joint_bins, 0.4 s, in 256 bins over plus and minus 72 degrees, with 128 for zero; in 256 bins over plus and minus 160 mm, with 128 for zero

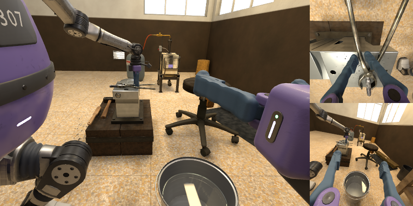R joints 19 21 -11 87 -74 77 -73, 501 -124 492, 9 99 -7, 99 -9 -6, 100. L joints 2 61 -8 57 -112 70 -11, 334 696 255, 1 0 -100, 26 -96 0, 18. Torso joints 5. Camera 373 -298 548, 8 92 -39, 100 -7 3

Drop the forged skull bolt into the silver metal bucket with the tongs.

128 128 128 128 128 128 128 255 126 130 129 131 129 129 130 46 128
